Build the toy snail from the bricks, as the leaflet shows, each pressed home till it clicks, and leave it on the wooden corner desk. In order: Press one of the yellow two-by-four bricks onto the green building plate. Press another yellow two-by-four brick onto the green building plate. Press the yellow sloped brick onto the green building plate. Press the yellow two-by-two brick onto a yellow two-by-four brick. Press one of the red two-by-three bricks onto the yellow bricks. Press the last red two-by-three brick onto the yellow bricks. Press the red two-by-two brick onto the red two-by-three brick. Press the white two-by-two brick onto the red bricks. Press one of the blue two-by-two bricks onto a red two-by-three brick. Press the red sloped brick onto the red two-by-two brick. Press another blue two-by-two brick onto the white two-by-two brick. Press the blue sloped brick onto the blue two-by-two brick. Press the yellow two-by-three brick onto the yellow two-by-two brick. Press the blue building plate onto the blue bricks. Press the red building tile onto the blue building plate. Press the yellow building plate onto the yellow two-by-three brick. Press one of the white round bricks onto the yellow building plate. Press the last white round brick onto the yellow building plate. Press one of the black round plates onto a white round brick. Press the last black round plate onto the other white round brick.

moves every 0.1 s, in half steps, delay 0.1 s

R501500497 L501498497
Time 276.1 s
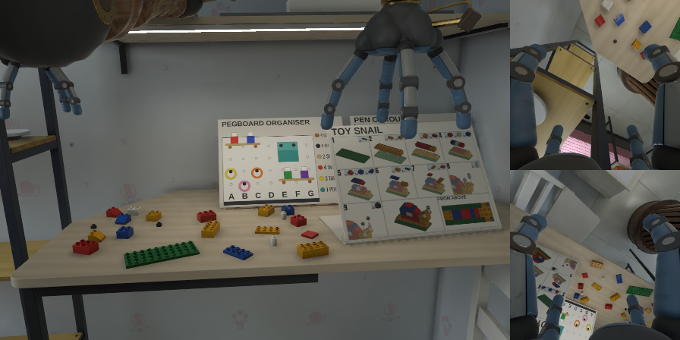C513 R558517402500600500401500516195t500390679i609500679m500609679r391500679e462455441 L357514489500600500599500484195t500610679i610500679m500390679r390500679e266457439

Ri503500499r497500499
Ri513500494r487500494
Ri523500489r477500489
Ri526500486r474500486
Ri521500486r479500486
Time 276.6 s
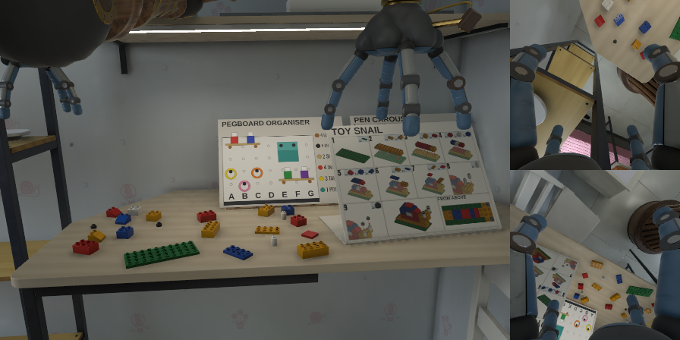C513 R558518402500600500401500516195t500390679i627500671m500609679r373500671e462455441 L358514489500600500599500484195t500610679i610500679m500390679r390500679e267457439

Ri514500489r486500489
Ri505500495r495500495
Ri508500493r492500493
Ri505500495r495500495 Lt500499500i499500500m500501500r501500500
Rt500506500m500494500 L508498498500500496500t500494500i494500500m500506500r506500500
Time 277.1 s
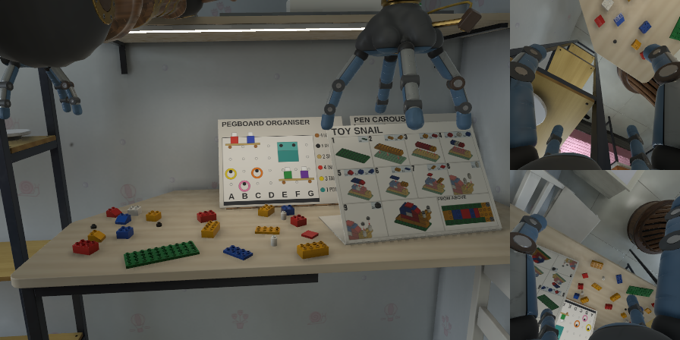C513 R558518402500600500401500516195t500390679i641500662m500609679r359500662e462455441 L358514489500600500599500484195t500610679i610500679m500390679r390500679e267457439

Rt500512500i502500498m500489500r498500498 L521498498502500490500t500488500i488500500m500512500r512500500
R499498498t500511500m500489500 L528498497502500486500t500489500i488500500m500512500r512500500
Rt500509500m500489500 L529498496502500486500t500492500i489500500m500511500r511500500
Rt500506500m500489500 L529498496501500484500t500495500i489500500m500511500r511500500
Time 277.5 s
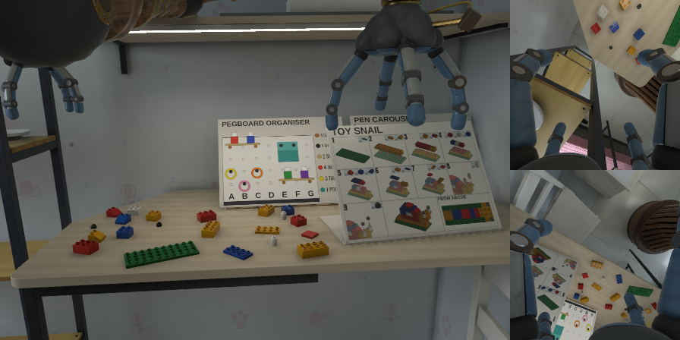C513 R558518402500600500401500516178t500401679i646500657m500599679r354500657e462455441 L362514489507600500598494484177t500598679i598500679m500402679r402500679e266459439

Rt500505500m500489500 L530500493501500484500t500495500i489500500m500511500r511500500
Rt500505500m500489500 L526500489501500484500t500494500i489500500m500511500r511500500
Rt500507500m500489500 L524498485502500486500t500492500i489500500m500511500r511500500
Rt500508500m500489500 L519496479501500488500t500492500i489500500m500511500r511500500
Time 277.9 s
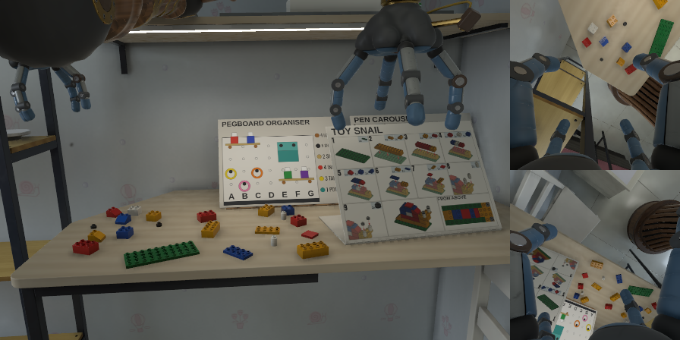C513 R558517403500600500401500516157t500409679i646500657m500586679r354500657e462455441 L369514488518598501597482484156t500591679i585500679m500415679r415500679e265464439

Rt500508500m500489500 L514496470501500493500t500491500i488500500m500512500r511500500
Rt500508500m500489500 L510496463500500496500t500491500i488500500m500512500r512500500
Rt500508500m500489500 L508498458t500491500i488500500m500512500r512500500
Rt500508500m500488500 L505498448t500491500i488500500m500512500r512500500
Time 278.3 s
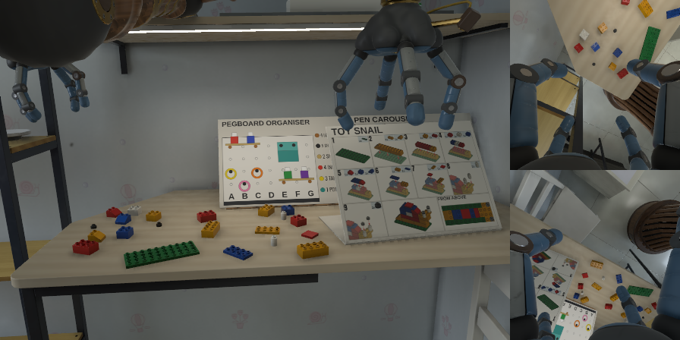C513 R558517402500600500401500516133t500419679i646500657m500572679r354500657e462455441 L372514482524597501596477484131t500580679i571500679m500429679r429500679e263466438

Rt500508500m500488500 L503498440t500491500i488500500m500512500r512500500
Rt500508500m500488500 L499498433499500503500t500489500i488500500m500512500r512500500
Rt500511500m500487500 L496500426498500505500t500488500i487500500m500513500r512500500
Rt500512500m500487500 L488502423499500507500t500488500i487500500m500513500r513500500
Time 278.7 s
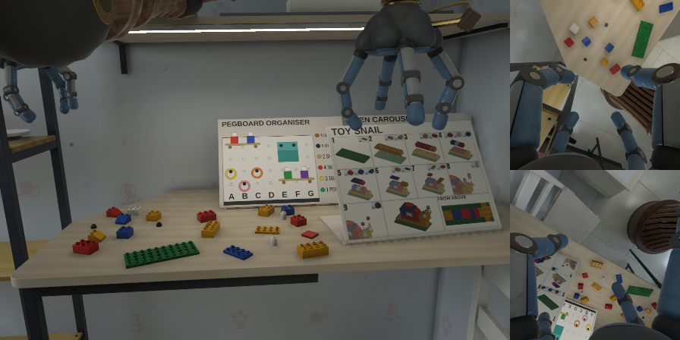C513 R558517402500600500401500516108t500430679i646500657m500558679r354500657e462455441 L373514470523597502596477484104t500568679i556500679m500444679r443500679e259465435

Rt500512500m500487500 L475504425498500510500t500487500i487500500m500513500r513500500
Rt500513500m500487500 L459504429497500513500t500487500i487500500m500513500r513500500
Rt500513499m500487499 L447504433498502514500t500487500i487500500m500513500r513500500
Rt500513499m500493499 L433506440497502515500t500487500i487500500m500513500r513500500
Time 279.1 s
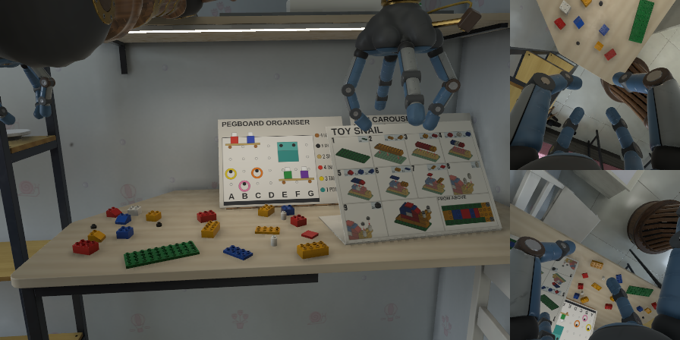C513 R558518402500600500401500516077t500445679i646500657m500542679r354500657e462455441 L367515453516599502597484484072t500551679i541500679m500459679r459500679e255461430

Rt500513500m500495500 L421506451496500513500t500487499i488500499m500512499r513500499
Rt500512500m500498500 L410506461497500513500t500487499i493500499m500507499r507500499
Rt500501500i499500501m500495499r501500501 L400508468497500513500t500487500i496500500m500504500r505500500
Rt500507496i495500505m500486494r505500505 L397508474498500510500t500498499i495500498m500505498r505500498
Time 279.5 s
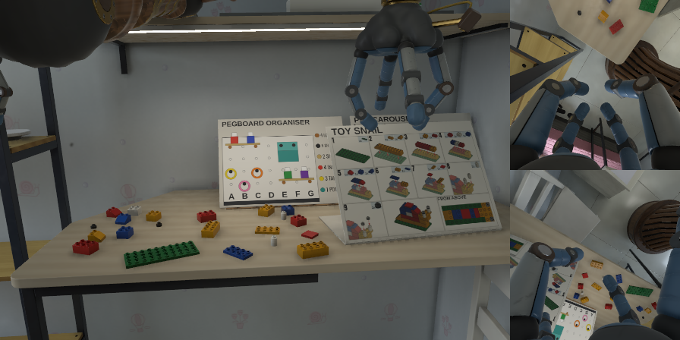C513 R558517402500600500401500516052t500462679i646500657m500534679r354500657e462455441 L350517442506600501598494483041t500534679i527500679m500473679r473500679e245459417

Rt500501499i499500500m500498499r501500500 L397508479499500507500t500493496i484500493m500516493r516500493
Rt500507498i497500502m500494497r503500502 L399508482498500505500t500497500i499500500m500501500r501500500
Rt500510497i494500505m500490495r506500505 L405508486t500494499i495500498m500505498r505500498
Rt500511496i492500506m500487494r508500506 L411506489t500490496i490500494m500510494r510500494
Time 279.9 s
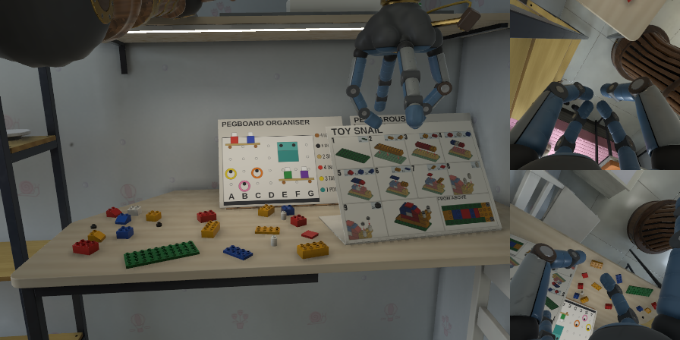C513 R558517402500600500401500516041t500466677i643500660m500527676r357500660e462455441 L327519438502600501599498483023t500525677i517500675m500483675r483500675e231465396

Rt500495503i504500497m500510504r496500497 L417506491t500500501i506500502m500494502r494500502
Rt500492505m500515507 L427506493500500504500
L437506492
L452506493
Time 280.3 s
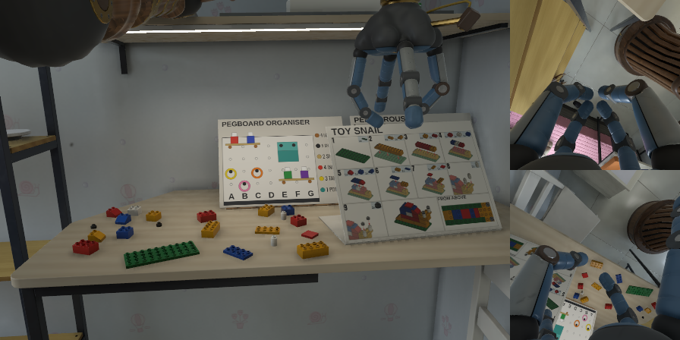C513 R557517402500600500401500516040t500468678i643500660m500528677r357500660e462455441 L308521436501600500599499483023t500523677i520500677m500480677r480500677e224472377

Ri501500499r499500499 L464504496
L479502498
hold
hold
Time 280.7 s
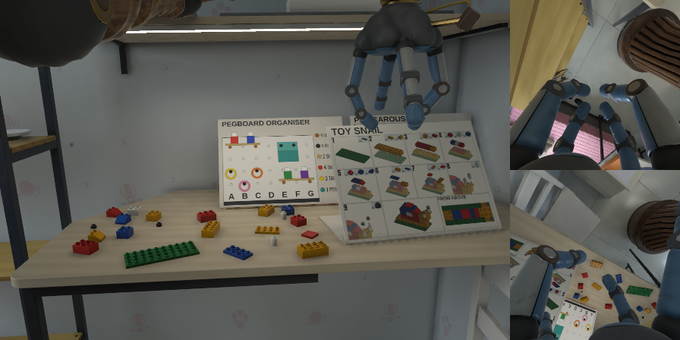C513 R557517402500600500401500516046t500466679i646500658m500533679r354500658e462455441 L300522435500600500599500483029t500524678i525500678m500475678r475500678e222475369

hold
hold
R502500495
R504500494 L502496495
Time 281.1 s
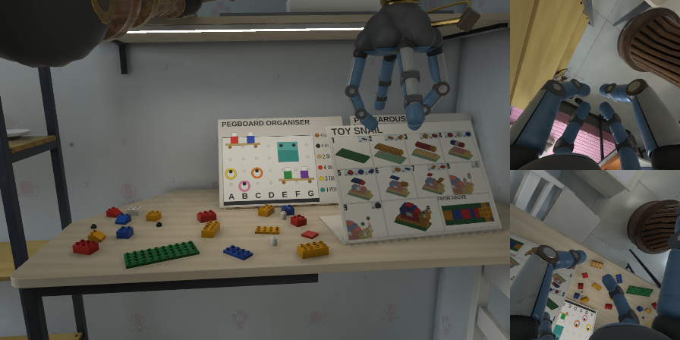C513 R558517403500600500401500516046t500466679i646500658m500533679r354500658e462455441 L299522435500600500599500483029t500525678i525500678m500475678r475500678e222475369

R504500494 L504496494
hold
hold
L502498499
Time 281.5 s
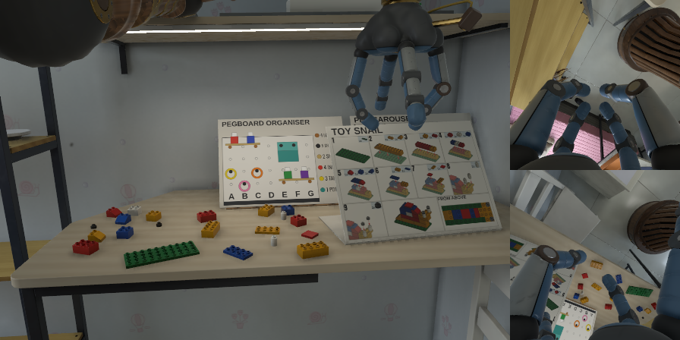C513 R558517402500600500401500516046t500466679i646500658m500533679r354500658e462455441 L299522435500600500599500483029t500525678i525500678m500475678r475500678e222475369

hold
R504502495
R510504493499498498500
R515506490496498497500e502498499
